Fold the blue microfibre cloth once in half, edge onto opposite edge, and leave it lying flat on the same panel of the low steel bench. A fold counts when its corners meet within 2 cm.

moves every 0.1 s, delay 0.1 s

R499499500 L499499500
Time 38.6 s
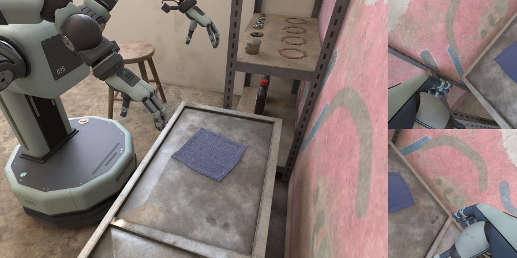C538 R474583370500600499595500469080t513490603i518589604m503590605r489590602e386519356 L507580473501600500405501532081t513510603i518411604m503411605r489410602e446521537

R501503504t500503501i500497501m500496500r500496500 L499503497500502500500t500497501i500503501m500504500r500504500
R504509509500499500500t500507501i500493501m500493500r500493500 L500510491500504500500t500493501i500507501m500507500r500507500
R507517516500498500500t500510501i500490501m500490500r500490500 L501519484500507500500t500490501i500510501m500510500r500510500
R510523522500497500500t500511500i500490500m500489500r500490500 L501526477500511500500t500489500i500510500m500511500r500510500
R512527526500497500500t500511500i500490500m500489500r500490500 L500530474500513500500t500489500i500510500m500511500r500511500
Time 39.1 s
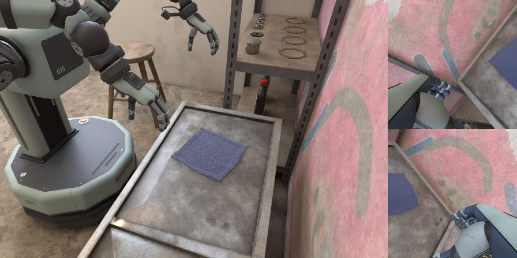C538 R476589375500600499596500471069t513498605i518580606m503581605r490581602e390520357 L508586468500600500408500540069t513502605i518420606m503419605r490419602e449523535

R513530527500497500500t500511500i500490500m500489500r500489500 L501532472500514500500t500489500i500510500m500511500r500511500
R513532527500497499500t500511500i500489500m500489500r500489500 L501534471500514500500t500489500i500511500m500511500r500511500
R513532527500497499500t500511500i500489500m500489500r500489500 L501535472499514500500t500489500i500511500m500511500r500511500
R512532527500497500500t500504500i500499500m500499500r500495500 L501535473499515499500t500496500i500502500m500501500r500505500
R512532526500497500500t501514498i500493499m500496499r500495500 L500535473500515499500t501486498i500507499m500504499r500504500
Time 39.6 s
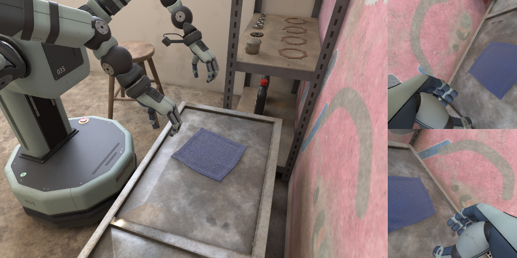C538 R483604388500600500597500476039t513513605i518565606m503565605r490566602e405523363 L508602454500600500420500560039t513487605i518435606m503435605r490434602e459529527

R512533525500497500500t500500499i500497500m500497500r500498500 L500535473500514500500t500500499i500503500m500503500
R512534524500497500500t500501500i500497500r500498500e529522512 L500536475500514500500t500501500i500501500m500502500r500502500e519526481
R510535522500496500500t500507499i500495499m500497500e528524511 L501537477499514500500t500492499i500506499m500503500e517528482
R509536520500496499500t500499501i500500499m500499500 L501537479499514500500t500500501i500501500m500501500e514525481
R507532516i500501500 L500534483500511499500t500495499i500503499m500503499e512525482
